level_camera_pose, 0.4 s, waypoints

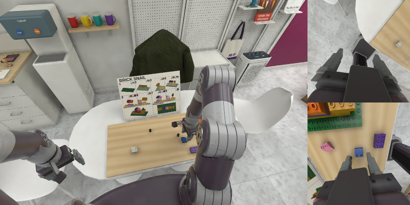R 195 743 402, 0 100 -1, 29 -1 -96, 48. L -337 581 168, 0 100 0, 83 0 56, 94. Base. Camera 819, 0 75 67, 100 0 0
R549686351500600499529499404048 L416645292500600500583500556094 B500500500

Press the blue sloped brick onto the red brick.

R548691350500600500519500402048
